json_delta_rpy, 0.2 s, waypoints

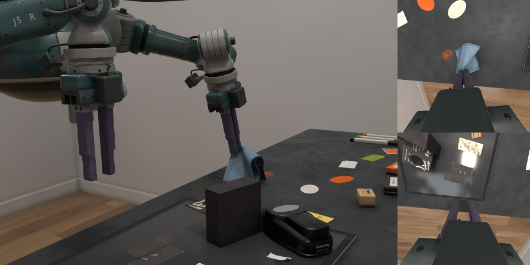R 345 -174 128, -1 0 -100, 2 -100 0, 24. L 335 218 77, 4 26 -97, 1 -97 -26, 3. Camera 826 -584 300, -58 79 -20, 81 59 -3

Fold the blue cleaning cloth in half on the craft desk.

{"right": {"position": {"x": -0.2, "y": -0.2, "z": 0.0}}, "left": {"position": {"x": -0.3, "y": 2.2, "z": 14.9}, "rotation": {"roll": 9.5, "pitch": -1.0, "yaw": -0.8}, "grip": 0.00}}
